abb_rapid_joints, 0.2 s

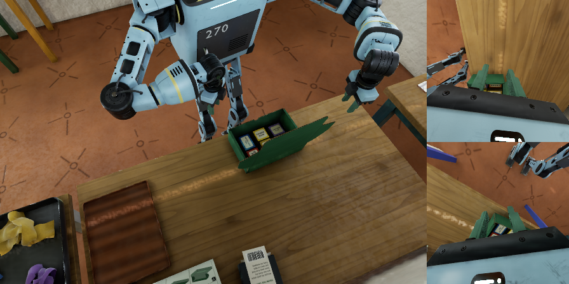R joints 84 47 -85 139 74 -94 52, 285 -166 162, 1 0 -100, -63 78 0, 42. L joints 92 36 -73 80 80 -100 -67, 546 249 223, -4 0 -100, 95 -31 -4, 40. Torso joints 495. Base. Camera 846 -425 999, -44 19 -88, 45 89 -3
T_ROB_R: MoveAbsJ [83.7,46.7,-85.0,138.8,74.1,-93.8,52.3], vmax, fine, tool0;
T_ROB_R: g_MoveTo 42.2;
T_ROB_L: MoveAbsJ [91.8,36.3,-72.9,79.5,80.5,-100.3,-67.0], vmax, fine, tool0;
T_ROB_L: g_MoveTo 39.8;
Set_torso [495.3];
Set_base [0.0,0.0,0.0];

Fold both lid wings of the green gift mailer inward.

T_ROB_R: MoveAbsJ [85.4,54.4,-84.3,135.4,77.5,-91.2,27.2], vmax, fine, tool0;
T_ROB_L: MoveAbsJ [92.0,33.6,-73.3,75.9,80.1,-100.7,-64.9], vmax, fine, tool0;
Set_base [0.0,0.3,0.0];
